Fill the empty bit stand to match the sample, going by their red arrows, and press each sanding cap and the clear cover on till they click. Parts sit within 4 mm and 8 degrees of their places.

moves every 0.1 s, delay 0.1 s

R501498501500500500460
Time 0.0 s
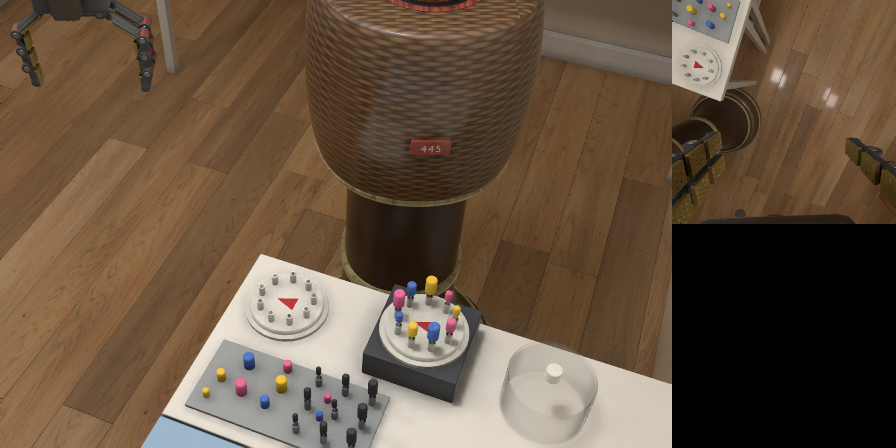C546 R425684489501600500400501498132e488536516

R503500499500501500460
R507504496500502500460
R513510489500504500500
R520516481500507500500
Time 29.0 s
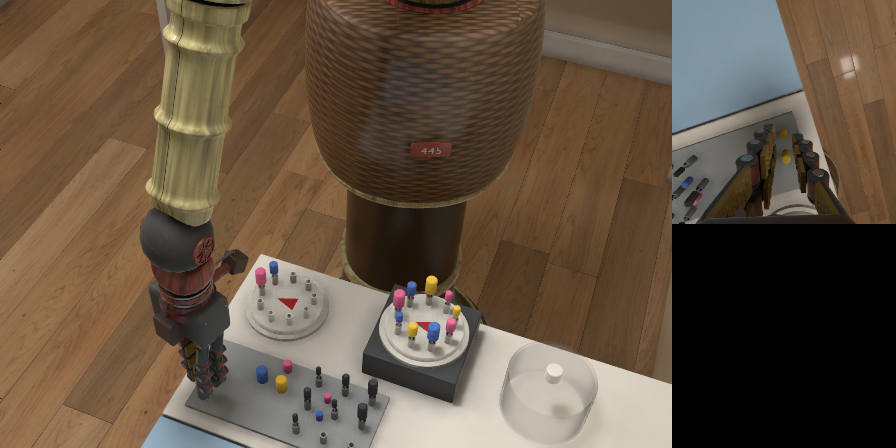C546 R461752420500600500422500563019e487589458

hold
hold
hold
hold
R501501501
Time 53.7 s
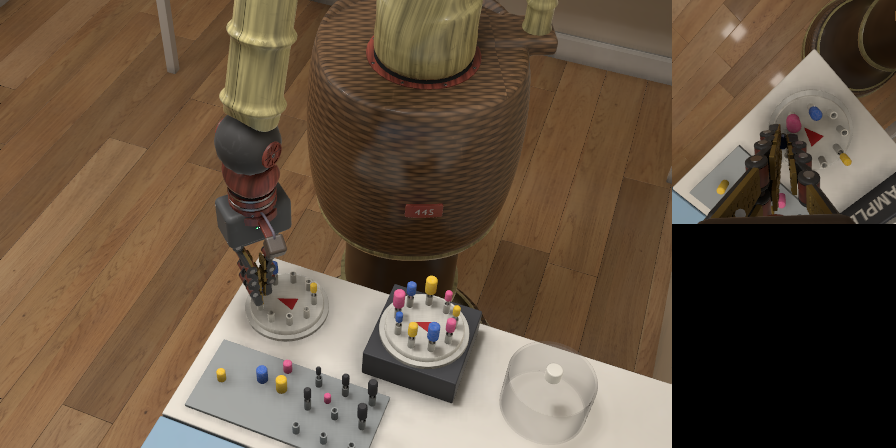C546 R479751457500600500590500544006e501584485

R501499501500500500500
hold
hold
hold
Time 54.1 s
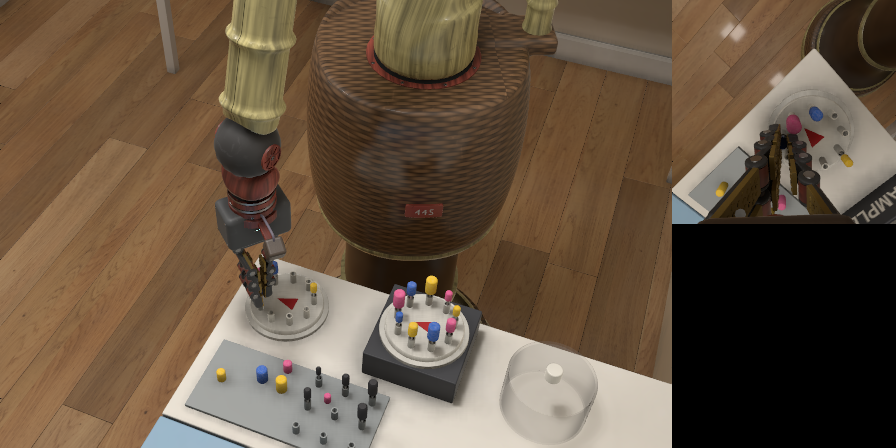C546 R479751457501600500590499544010e501584485

hold
hold
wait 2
R500493501
R500487499500499500503
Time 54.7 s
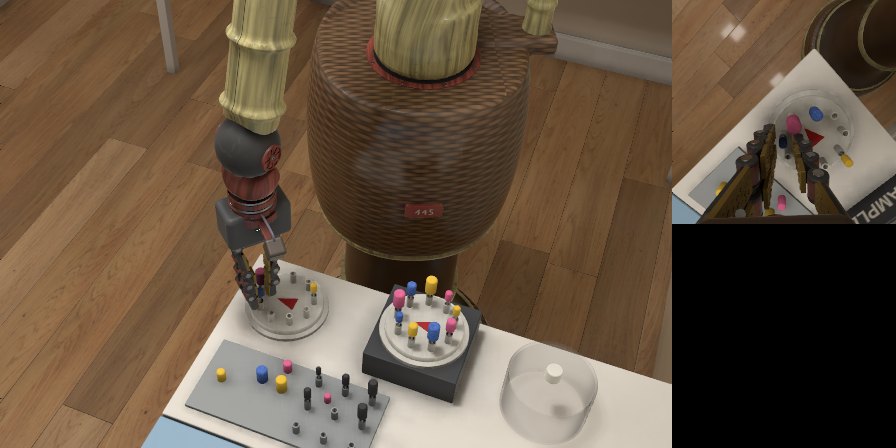C546 R479751457501600500590499544019e501584486

R497480492500496500500
R494478483500493500500
R489487472500489500500
R486500463500485500500
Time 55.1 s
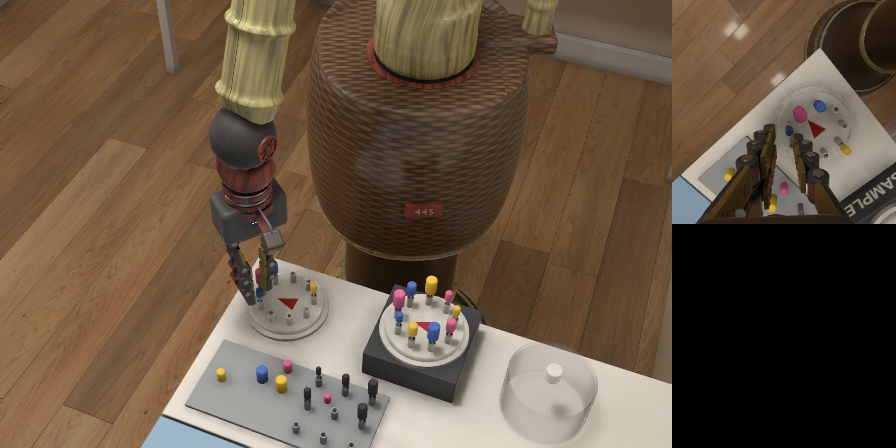C546 R476744450500600500585500553020e503581486

R485510459500483500500
R484514460500483500500
R486514465499485500500
R489511471499487500500
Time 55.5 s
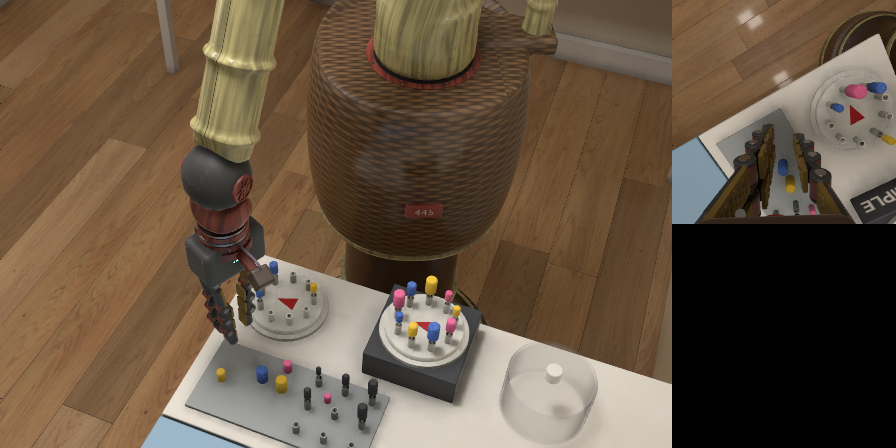C546 R469749435501600501572498570022e498590476

R493506479499491501500
R496503488499494501500
R499501495
hold
